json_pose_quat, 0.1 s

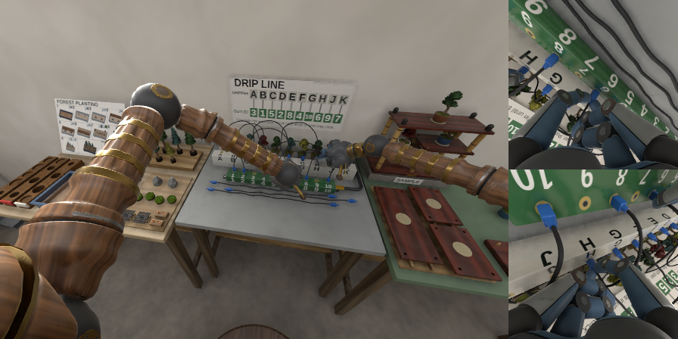R 882 -184 95, 51 50 -70, 49 50 71, 0, tips 0 33 124, 9 7 175, 0 -27 67, -12 8 177. L 782 -27 60, 72 -2 -70, -70 2 -72, 0, tips 0 -33 125, 11 -9 177, 0 27 67, -11 -9 177. Base. Camera 113 12 703, 72 12 -68, 16 -99 0
{"right": {"position": [0.882, -0.184, 0.095], "rotation": [0.150, 0.352, 0.852, 0.358], "gripper": 0.000, "thumb": [0.000, 0.033, 0.124], "index": [0.009, 0.007, 0.175], "middle": [0.000, -0.027, 0.067], "ring": [-0.012, 0.008, 0.177]}, "left": {"position": [0.782, -0.027, 0.060], "rotation": [0.270, -0.640, 0.663, -0.279], "gripper": 0.000, "thumb": [0.000, -0.033, 0.125], "index": [0.011, -0.009, 0.177], "middle": [0.000, 0.027, 0.067], "ring": [-0.011, -0.009, 0.177]}, "base": [0.000, 0.000, 0.000]}

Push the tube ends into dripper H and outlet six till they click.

{"right": {"position": [0.883, -0.184, 0.082], "rotation": [0.144, 0.354, 0.855, 0.351], "thumb": [0.000, 0.034, 0.120], "index": [-0.003, -0.004, 0.169], "middle": [0.001, 0.008, 0.026], "ring": [-0.003, -0.001, 0.173]}, "left": {"position": [0.782, -0.027, 0.049], "rotation": [0.264, -0.642, 0.665, -0.273], "thumb": [0.000, -0.034, 0.120], "index": [0.002, 0.000, 0.173], "middle": [0.001, -0.008, 0.026], "ring": [-0.002, 0.001, 0.173]}}
